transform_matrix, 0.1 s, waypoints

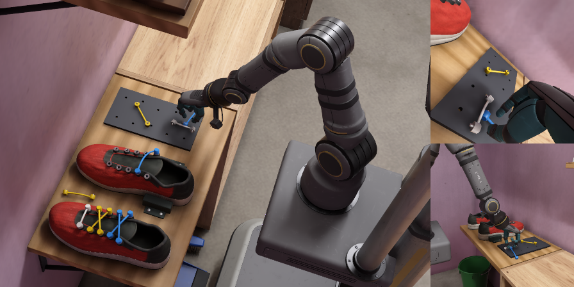R 430 -113 32, 0 0 -100, 98 -19 0, 7, tips 13 26 104, 13 53 105, 6 37 62. Base. Camera 217 901 1515, 7 -54 -84, -95 -30 11
matrix: 0.194 0.981 -0.004 0.430 0.981 -0.194 0.000 -0.113 -0.001 -0.003 -1.000 0.032; gripper: 0.007; thumb: 0.013 0.026 0.104; index: 0.013 0.053 0.105; middle: 0.006 0.037 0.062
base: 0.000 0.000 0.000

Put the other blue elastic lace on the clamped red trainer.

matrix: 0.192 0.981 -0.002 0.432 0.981 -0.192 0.000 -0.113 -0.001 -0.002 -1.000 0.020; thumb: 0.012 0.026 0.104; index: 0.013 0.054 0.105; middle: 0.005 0.036 0.062
